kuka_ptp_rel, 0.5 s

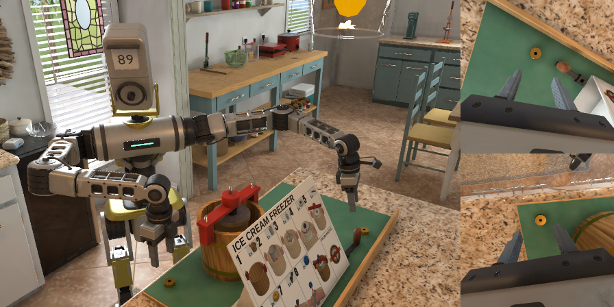R joints 98 13 -98 84 -81 85 -153, 458 -9 118, 0 0 -100, -68 73 0, 58. L joints -47 100 42 69 -89 77 36, 410 639 126, 14 17 -98, 75 -66 0, 57. Torso joints 476. Base. Camera 1357 -123 824, -86 30 -41, 33 94 0

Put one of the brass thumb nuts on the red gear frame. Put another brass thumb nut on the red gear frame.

R: PTP_REL {A1 -2.66, A2 -1.16, A3 -1.60, A4 -0.76, A5 -2.39, A6 -2.71, A7 0.43}
R: GRIP(53.5)
L: PTP_REL {A1 -6.79, A2 5.79, A3 -7.02, A4 -9.26, A5 10.42, A6 -10.81, A7 -4.86}
SET_torso({t1 -1.2})
